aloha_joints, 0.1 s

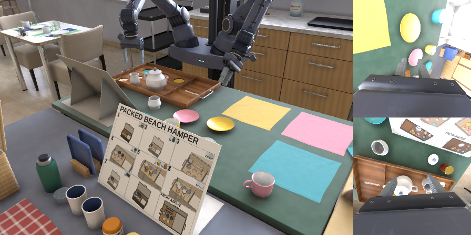R joints -13 51 5 67 -25 70 7, 582 -87 212, 0 0 -100, 33 -94 0, 83. L joints 66 23 36 121 -23 0 62, 461 381 166, 64 -8 -76, 76 -10 65, 29. Torso joints 575. Base. Camera 1546 1008 711, -66 -56 -51, -63 77 -3
[1.150, 0.408, 0.637, 2.106, -0.403, 0.002, 1.074, 0.26, -0.225, 0.897, 0.089, 1.164, -0.438, 1.218, 0.127, 0.76, 0.575, 0.000, 0.000, 0.000]

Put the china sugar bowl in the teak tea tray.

[1.150, 0.407, 0.637, 2.107, -0.402, 0.002, 1.074, 0.23, -0.281, 0.989, 0.094, 1.056, -0.435, 1.251, 0.148, 0.74, 0.575, 0.000, 0.000, 0.000]
